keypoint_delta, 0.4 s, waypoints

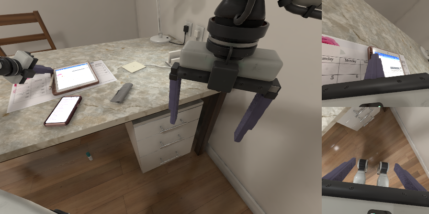R 96 241 204, 0 100 0, 94 0 -35, 128. L -553 342 645, 4 52 85, 64 -67 38, 0. Camera 379, 0 67 74, 100 0 0

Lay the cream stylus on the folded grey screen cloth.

R500500500 L514469483515510495481531475
